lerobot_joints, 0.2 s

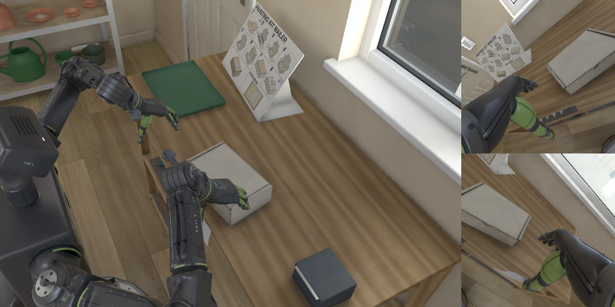R joints 118 52 -84 118 86 -88 61, 438 -176 976, -1 0 -100, 100 9 -1, 96, tips 16 -8 123, 21 106 124, 4 106 126, -13 107 121, -28 104 103. L joints 109 48 -71 124 82 -104 77, 406 166 975, 1 0 -100, -100 -9 -1, 96, tips 15 12 123, 21 -105 124, 4 -106 125, -13 -107 122, -28 -105 102. Torso joints 227. Base. Camera 138 -763 1843, 34 62 -71, 88 -47 2
{"right_j1.pos": 117.6, "right_j2.pos": 52.2, "right_j3.pos": -84.3, "right_j4.pos": 117.7, "right_j5.pos": 85.8, "right_j6.pos": -88.5, "right_j7.pos": 61.2, "right_grip.pos": 100, "right_thumb_x.pos": 15.9, "right_thumb_y.pos": -7.6, "right_thumb_z.pos": 122.8, "right_index_x.pos": 21.1, "right_index_y.pos": 105.8, "right_index_z.pos": 124.2, "right_middle_x.pos": 4.0, "right_middle_y.pos": 106.4, "right_middle_z.pos": 125.6, "right_ring_x.pos": -12.8, "right_ring_y.pos": 106.7, "right_ring_z.pos": 121.2, "right_little_x.pos": -28.2, "right_little_y.pos": 103.8, "right_little_z.pos": 102.6, "left_j1.pos": 109.2, "left_j2.pos": 48.0, "left_j3.pos": -70.9, "left_j4.pos": 124.2, "left_j5.pos": 82.1, "left_j6.pos": -104.2, "left_j7.pos": 77.5, "left_grip.pos": 100, "left_thumb_x.pos": 14.7, "left_thumb_y.pos": 12.3, "left_thumb_z.pos": 122.8, "left_index_x.pos": 21.0, "left_index_y.pos": -105.3, "left_index_z.pos": 124.4, "left_middle_x.pos": 3.9, "left_middle_y.pos": -106.3, "left_middle_z.pos": 125.3, "left_ring_x.pos": -12.8, "left_ring_y.pos": -106.6, "left_ring_z.pos": 121.7, "left_little_x.pos": -27.9, "left_little_y.pos": -104.5, "left_little_z.pos": 102.1, "t1.pos": 226.6, "forward.pos": 0.0, "left.pos": 0.0, "turn_left.pos": 0.0}

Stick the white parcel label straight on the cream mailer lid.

{"right_j1.pos": 117.6, "right_j2.pos": 52.2, "right_j3.pos": -84.3, "right_j4.pos": 117.7, "right_j5.pos": 85.8, "right_j6.pos": -88.5, "right_j7.pos": 61.2, "right_grip.pos": 100, "right_thumb_x.pos": 14.9, "right_thumb_y.pos": -7.6, "right_thumb_z.pos": 122.8, "right_index_x.pos": 21.0, "right_index_y.pos": 105.3, "right_index_z.pos": 124.5, "right_middle_x.pos": 4.1, "right_middle_y.pos": 106.6, "right_middle_z.pos": 125.6, "right_ring_x.pos": -12.7, "right_ring_y.pos": 106.3, "right_ring_z.pos": 121.4, "right_little_x.pos": -27.9, "right_little_y.pos": 103.8, "right_little_z.pos": 102.5, "left_j1.pos": 109.2, "left_j2.pos": 48.0, "left_j3.pos": -70.9, "left_j4.pos": 124.2, "left_j5.pos": 82.1, "left_j6.pos": -104.2, "left_j7.pos": 77.5, "left_grip.pos": 100, "left_thumb_x.pos": 14.8, "left_thumb_y.pos": 11.9, "left_thumb_z.pos": 123.1, "left_index_x.pos": 20.9, "left_index_y.pos": -105.6, "left_index_z.pos": 124.5, "left_middle_x.pos": 3.9, "left_middle_y.pos": -106.5, "left_middle_z.pos": 125.1, "left_ring_x.pos": -12.9, "left_ring_y.pos": -106.4, "left_ring_z.pos": 121.6, "left_little_x.pos": -28.0, "left_little_y.pos": -104.1, "left_little_z.pos": 102.1, "t1.pos": 226.5, "forward.pos": 0.0, "left.pos": 0.0, "turn_left.pos": 0.0}
